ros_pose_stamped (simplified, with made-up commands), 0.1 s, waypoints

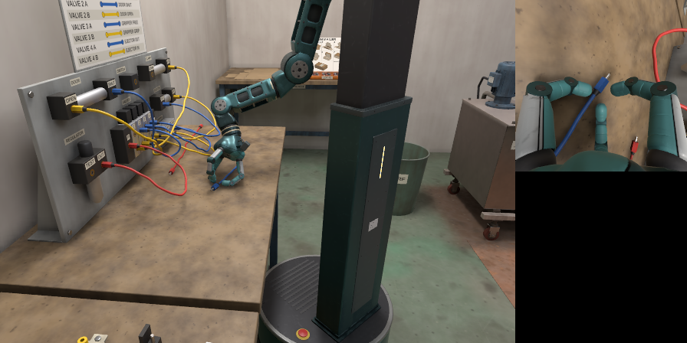R 146 366 814, -23 65 -72, 69 63 35, 32, tips 0 -24 137, 21 12 137, -21 12 137. Base. Camera -689 864 1290, 71 -56 -42, -63 -78 -2
pose: {position: {x: 0.1459, y: 0.3664, z: 0.8143}, orientation: {x: -0.320, y: -0.871, z: -0.287, w: 0.239}}
gripper: {position: 0.0320}
thumb: {thumb_x: 0.0000, thumb_y: -0.0240, thumb_z: 0.1365}
index: {index_x: 0.0211, index_y: 0.0122, index_z: 0.1367}
middle: {middle_x: -0.0213, middle_y: 0.0123, middle_z: 0.1366}
base: {forward: 0.0000, left: 0.0000, turn_left: 0.000}

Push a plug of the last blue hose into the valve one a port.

pose: {position: {x: 0.1406, y: 0.3727, z: 0.8126}, orientation: {x: -0.286, y: -0.887, z: -0.270, w: 0.244}}
gripper: {position: 0.0322}
thumb: {thumb_x: 0.0000, thumb_y: -0.0245, thumb_z: 0.1366}
index: {index_x: 0.0213, index_y: 0.0121, index_z: 0.1364}
middle: {middle_x: -0.0214, middle_y: 0.0121, middle_z: 0.1361}
base: {forward: -0.0001, left: 0.0000, turn_left: 0.000}
